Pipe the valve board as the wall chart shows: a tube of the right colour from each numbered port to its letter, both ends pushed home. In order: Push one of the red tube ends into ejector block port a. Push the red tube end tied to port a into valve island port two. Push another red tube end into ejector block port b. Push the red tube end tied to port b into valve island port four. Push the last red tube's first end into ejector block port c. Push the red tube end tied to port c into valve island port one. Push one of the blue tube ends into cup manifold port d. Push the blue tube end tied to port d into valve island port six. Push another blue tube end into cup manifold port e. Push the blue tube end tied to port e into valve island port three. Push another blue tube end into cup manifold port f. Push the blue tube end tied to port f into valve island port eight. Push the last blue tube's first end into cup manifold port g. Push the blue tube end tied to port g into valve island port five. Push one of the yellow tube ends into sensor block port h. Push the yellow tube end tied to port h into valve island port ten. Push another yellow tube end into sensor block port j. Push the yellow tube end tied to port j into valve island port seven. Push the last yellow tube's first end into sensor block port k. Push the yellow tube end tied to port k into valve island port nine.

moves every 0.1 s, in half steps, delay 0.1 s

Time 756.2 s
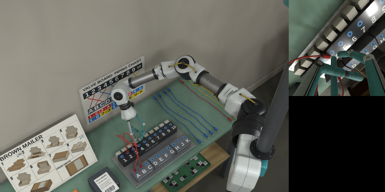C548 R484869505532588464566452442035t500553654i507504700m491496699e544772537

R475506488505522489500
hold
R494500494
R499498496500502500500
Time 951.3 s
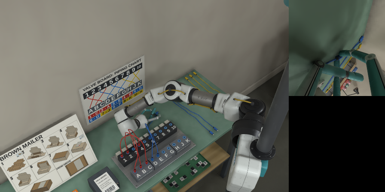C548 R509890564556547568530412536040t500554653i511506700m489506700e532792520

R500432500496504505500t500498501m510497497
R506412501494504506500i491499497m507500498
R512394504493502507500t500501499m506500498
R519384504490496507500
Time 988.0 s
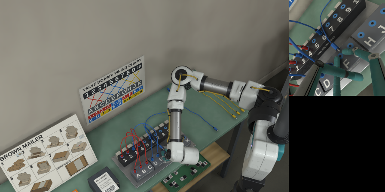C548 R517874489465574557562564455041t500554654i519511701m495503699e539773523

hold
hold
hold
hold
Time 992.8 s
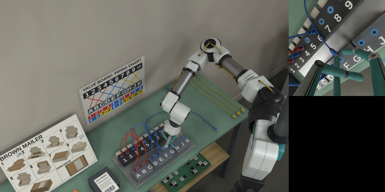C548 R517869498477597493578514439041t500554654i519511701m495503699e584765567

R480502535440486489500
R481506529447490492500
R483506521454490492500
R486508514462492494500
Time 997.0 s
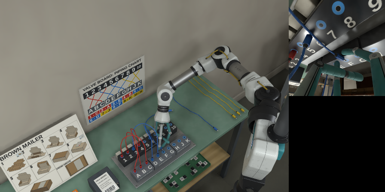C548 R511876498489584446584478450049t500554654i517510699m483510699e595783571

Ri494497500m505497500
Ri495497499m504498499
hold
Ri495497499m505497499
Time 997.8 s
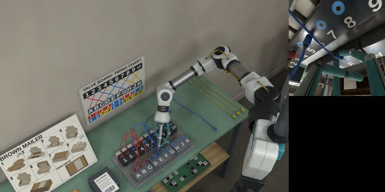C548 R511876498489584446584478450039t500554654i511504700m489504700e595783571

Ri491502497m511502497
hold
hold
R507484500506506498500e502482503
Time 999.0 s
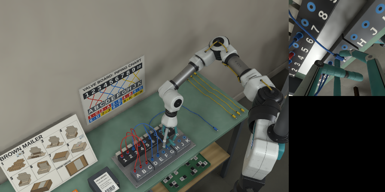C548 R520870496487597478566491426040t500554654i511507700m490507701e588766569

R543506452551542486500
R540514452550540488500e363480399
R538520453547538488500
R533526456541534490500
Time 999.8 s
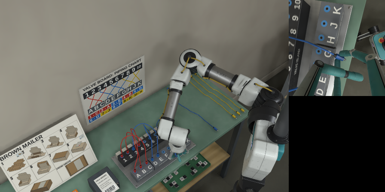C548 R534876485502595531532528410040t500554654i511507700m490508701e548762538

R506528494504504499500
hold
hold
R501500497
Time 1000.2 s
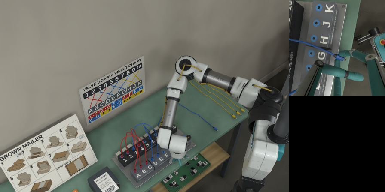C548 R535881484505593535529532410040t500554654i511507700m490508701e544766532

hold
hold
Ri505503499m494503500
Ri504502499m495503500
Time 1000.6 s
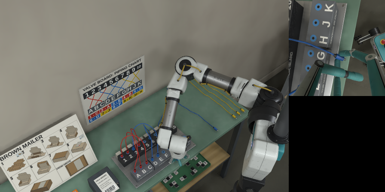C548 R535881484505593535529532410040t500554654i511507700m490508701e544766532

Ri504502499m495503499
Ri505502500
Ri503501500m498500499
hold
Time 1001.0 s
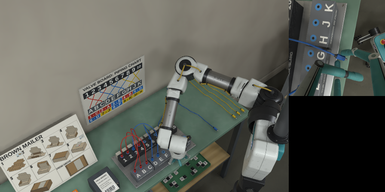C548 R535881484505594535529532410048t500554654i516509699m484511700e544766532

hold
hold
hold
hold
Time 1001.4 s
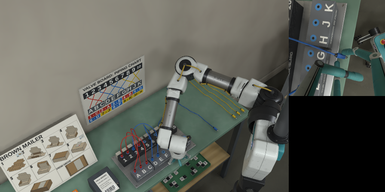C548 R535881484505594535529532410049t500554654i518510699m483510699e544766532

hold
hold
hold
hold
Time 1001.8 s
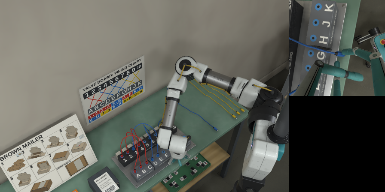C548 R535881484505594535529532410049t500554654i518510699m483510699e544766532

hold
hold
hold
hold
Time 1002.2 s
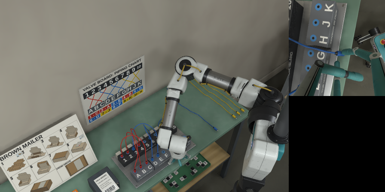C548 R535881484505594535529532410049t500554654i518510699m483510699e544766532

hold
hold
hold
hold
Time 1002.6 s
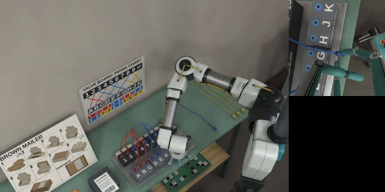C548 R535881484505594535529532410049t500554654i518510699m483510699e544766532

hold
hold
R503498505486494497500
R506500513471486493500
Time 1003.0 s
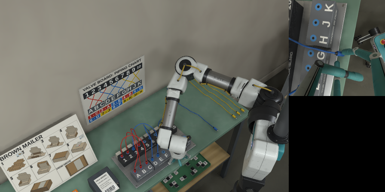C548 R535881484505594535529532410049t500554654i518510699m483510699e545766533

R508500519460480490500
R509500521457478490500
R505500518456480491500
R503502515456480491500
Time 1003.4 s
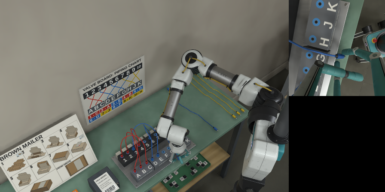C548 R536882486508599515540510409049t500554654i518510699m483510699e559767550

R499502513456480491500
R498502508457478490500
R496502508457478490500
R496502505458480492500
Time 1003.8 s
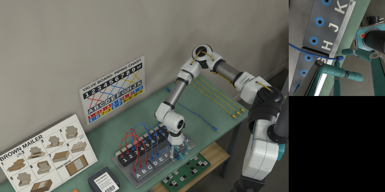C548 R536883487512599493550488414049t500554654i518510699m483510699e569770559

R498502504470486494500
hold
hold
hold
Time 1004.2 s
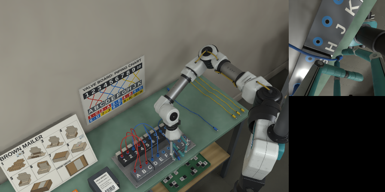C548 R536883487518595476556470423049t500554654i518510699m483510699e577776563

hold
hold
R499498498
R498500497
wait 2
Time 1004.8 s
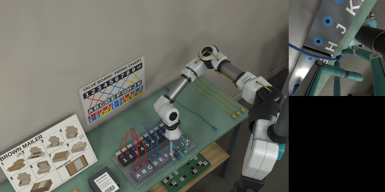C548 R536883486518595476556470423049t500554654i518510699m483510699e577776563

R499498498
hold
hold
hold
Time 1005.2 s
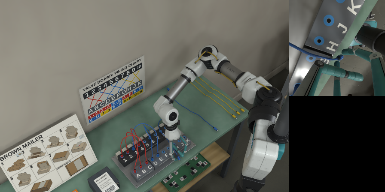C548 R536883486518595476556470423049t500554654i518510699m483510699e577776563

Ri496498501m504497501
hold
Ri496498501m505497500
Ri494497500m506496499
Ri494496499m506497499
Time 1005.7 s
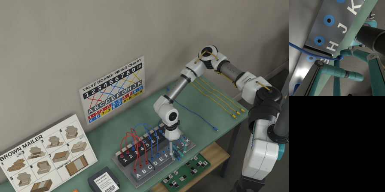C548 R536883486518595476556470423043t500554654i514508700m488507700e577776563

Ri494497499
Ri492497498m507497499
Ri491498498m508498499
Ri490498498m509499499
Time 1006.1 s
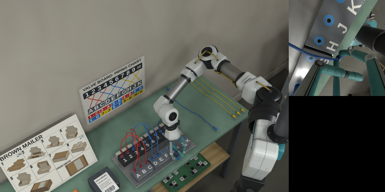C548 R536883486518595476556470423038t500554654i511505700m489504701e577776563

Ri489499497m511500497
Ri488499496m512501496
Ri487500496m512502496
hold
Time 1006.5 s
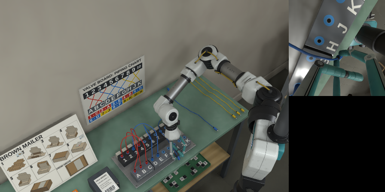C548 R536883486518595476556470423038t500554654i511506701m490505701e577776563

hold
R504480495505500504500
R504460492510498508500
R502438489517496515500e496448501
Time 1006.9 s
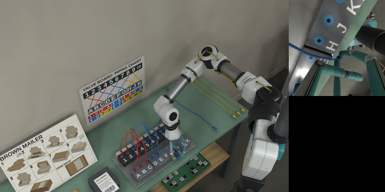C548 R536881486516596478557472423039t500554654i510507701m489507701e577774563

R498428487526494521500e482432491
R486430486536492529500e459420474
R475442483543490536500
R466456484547490538500
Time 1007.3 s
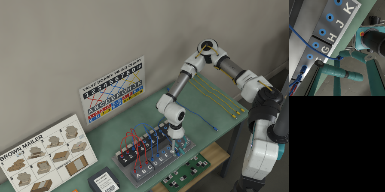C548 R534871486504600492562491422039t500554654i510507701m489507701e574765562

R462464487545490540500
R461476492543490536500
R462486497537492531500
R461500507528494524500
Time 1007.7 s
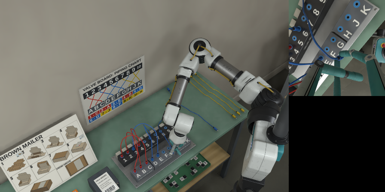C548 R526866486482597517565525428039t500554654i510507701m489507701e561755550

R463512513518496517500
R471518517511498509500
R478518514506498506500
R487510509
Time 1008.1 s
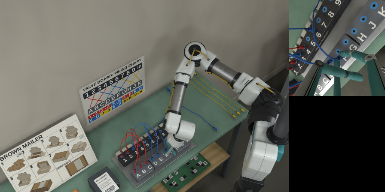C548 R518868489472592528563539433039t500554654i510507701m489507701e554754543

hold
R500500500501500502500
hold
hold
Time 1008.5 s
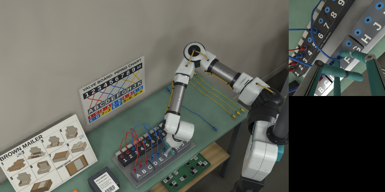C548 R518869490471592528563540434039t500554654i510507701m489507701e554755543

hold
R498500501504500507500
R494502506506500513500
R496506505
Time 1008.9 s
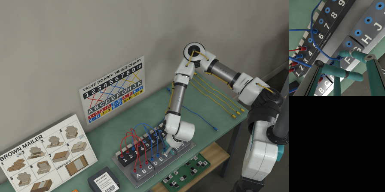C548 R517869491469590530562543434039t500554654i510507701m489507701e553755543

R498508501
R499508498
R499508498
R501506497
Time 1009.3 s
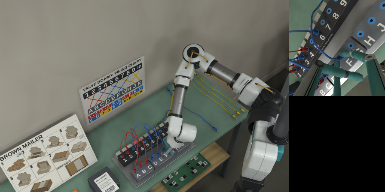C548 R516870491466589530561545435039t500554654i510507701m489507701e553756542

R501506497
hold
hold
hold
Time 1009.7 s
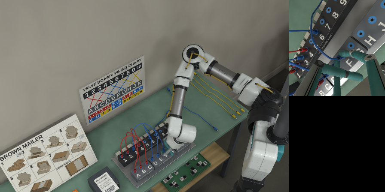C548 R516871491466589530561545435039t500554654i510506701m490507701e552757542

hold
R502502496
hold
R503504498
hold
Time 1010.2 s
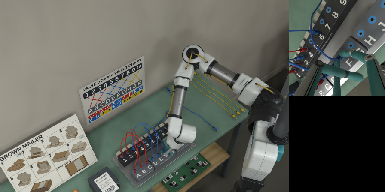C548 R516871491466589530561545435039t500554654i510506700m490507701e552758542

hold
hold
hold
R501504497
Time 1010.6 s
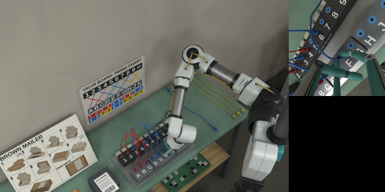C548 R516872491466589530561545435038t500554654i510506700m490506700e552758542

hold
hold
hold
R503504498
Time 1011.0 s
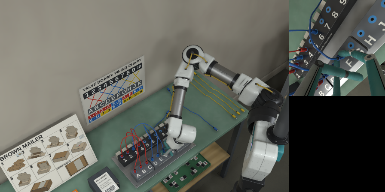C548 R516872491466589530561545435038t500554654i510505700m490506700e552758542

R505506497
hold
hold
hold
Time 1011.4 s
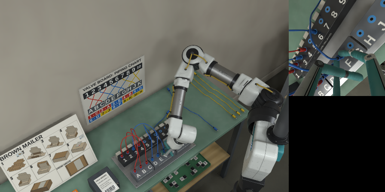C548 R516872491466589530561545435038t500554654i510505700m490505700e552758542

Ri505503500m495503500
Ri508505500m492505500
Ri509506500m491506500
Ri505503500m495503500
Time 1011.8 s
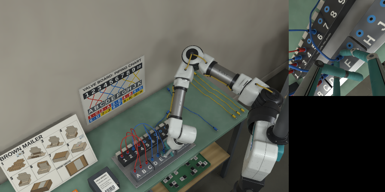C548 R517873491466589530561545435049t500554654i517509700m482510700e552759542

Ri499500500m501500500
Rm504498500
Ri497499500
Rm502499499
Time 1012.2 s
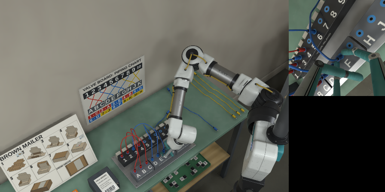C548 R517873491466589530561545435047t500554654i516509700m484509700e552759542

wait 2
R501488497499500496500
R499478496497500492500
R499472496498500489500
R499472496497500488500e512476507
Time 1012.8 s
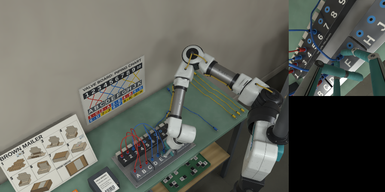C548 R517872491468590530562544434046t500554654i515509700m485509699e553758542

hold
hold
hold
hold
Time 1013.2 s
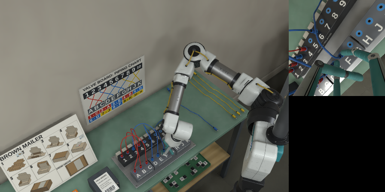C548 R517869491473592529564539434046t500554654i515509700m485509699e554754543

R502496496
R502496496498500501500
hold
hold
hold
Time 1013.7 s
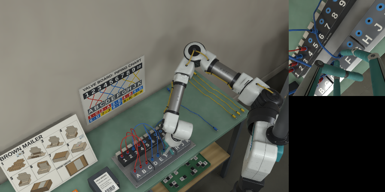C548 R517868491473592528564539434046t500554654i515509700m485509699e554754543

Ri492496500m508496500
hold
hold
hold
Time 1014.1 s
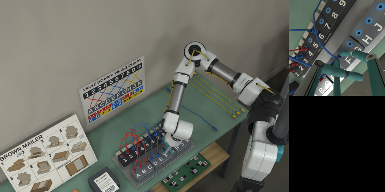C548 R517868490473592528564539434037t500554654i510506700m491506699e554754543

Ri498498499m502499500
Ri496497498m503498500
Ri495497498
Ri494498498m504498499
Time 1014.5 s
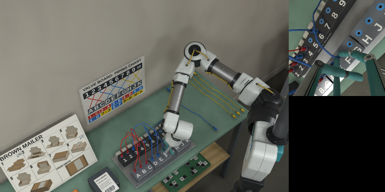C548 R517868490473592528564539434035t500554654i509504700m492504700e554754543

Rm505499498
Ri495501499m506500498
hold
hold
R502502499
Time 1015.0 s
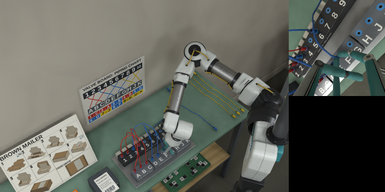C548 R517868490472592528564539434034t500554654i507503699m492503700e554754543

R500506500
R500508500
R500510500i500502501m501502500
R500510500i500505501m501504500
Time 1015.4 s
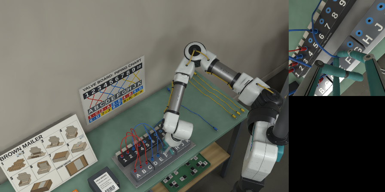C548 R517869491472592528564539434033t500554654i507502699m492502699e554755543

R502512499i501508502m502507500
R502512499i501511503m503510501
R502514496i502514504m504511501
R502514496i503519505m504507501
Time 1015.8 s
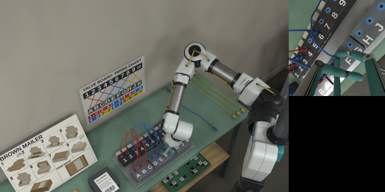C548 R517869491472592528563539434034t500554654i507500698m492506699e554755543

R502516496
R502514496i501501500m499491499
R502516496i502501501m498484498
Rm498481497
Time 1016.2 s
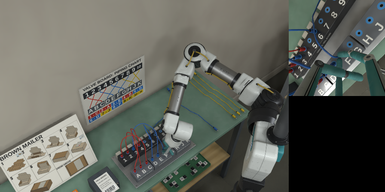C548 R517870491472592528563539433036t500554654i507503699m493510700e554756543

Ri503509504m499483497
Ri502513505m502498499
Ri500516505m502510502
Ri499519504m502513502
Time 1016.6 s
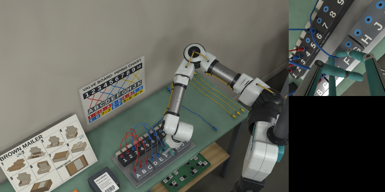C548 R517871490473592528563539433035t500554654i506500697m492492697e553756543

Ri499520505m500509502
R498510497i499520504m500513502
R498504497m501518502
R498500497i500519504m502520501
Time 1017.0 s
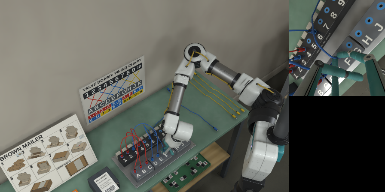C548 R517870491472592528563540434033t500554654i506504698m491501699e554756543

Ri500518504m505516500
Ri501516504m505502499
Ri502514504m501489499
Ri504511504m498485499
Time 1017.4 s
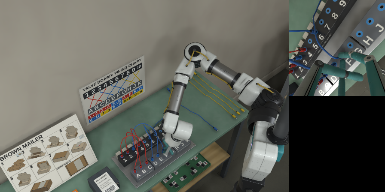C548 R517869491472592528564539434043t500554654i506507699m495520700e554756543

Ri506510503m497484499
Ri509511503m493496500
Ri513514502m490508500
Ri512514501m495512500
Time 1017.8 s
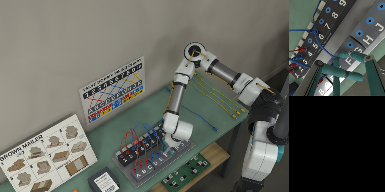C548 R516869491472592528564539434036t500554654i507506700m490503699e554756543

Ri512515501m500508500
Ri503498499m501500500
Ri499492499m499497500
Ri497491499m498496500
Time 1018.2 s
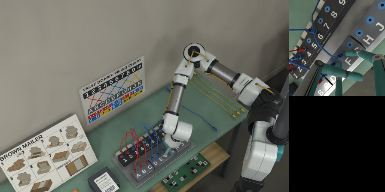C548 R516870491473592528564539434055t500554654i520520701m486515700e554756543

Rm498497500
hold
hold
R513480487i500499500
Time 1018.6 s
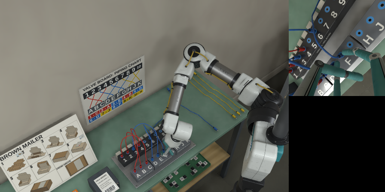C548 R517870491473592528564539434049t500554654i517511700m483510700e554756543

R524462475
R536432464500498500500e504458495
R543412467500494500500e514442500
R538394503498482497500
